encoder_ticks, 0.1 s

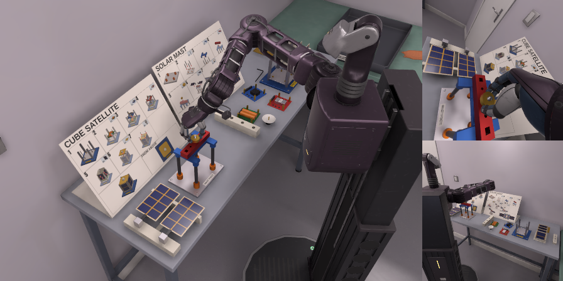R joints 100 53 -108 128 54 -59 66, 460 -112 189, 0 -1 -100, 94 35 0, 22, tips 12 16 105, 20 50 106, 6 49 105, -8 36 47, -18 35 43. Torso joints 736. Base. Camera 347 788 1099, 4 -70 -71, -100 -6 0
3180,2653,818,3504,2662,1372,2799,22,12,16,105,20,50,106,6,49,105,-8,36,47,-18,35,43,736,0,0,2048

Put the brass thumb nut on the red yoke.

3226,2544,769,3524,2638,1147,3211,6,15,28,103,18,41,103,6,46,104,-8,36,47,-18,35,43,736,0,0,2048
